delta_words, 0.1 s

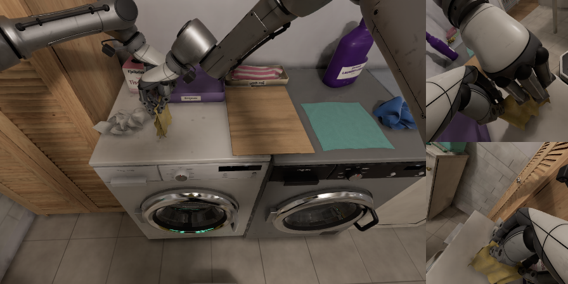R -167 405 482, -9 100 -1, -100 -9 3, 0, tips 18 46 133, 25 60 135, 7 61 135, -11 56 132. L -168 405 567, -10 99 0, -99 -10 2, 0, tips 18 -45 133, 26 -60 135, 7 -60 135, -11 -55 132. Base. Head 0 49. Camera 548, 0 76 66, 100 0 0

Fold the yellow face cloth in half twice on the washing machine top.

R right 1 tipaway 0t501515494i498491497m500494498r500500499 L right 1 tipaway 0t501485494i498511496m500505498r500500500 B500500500
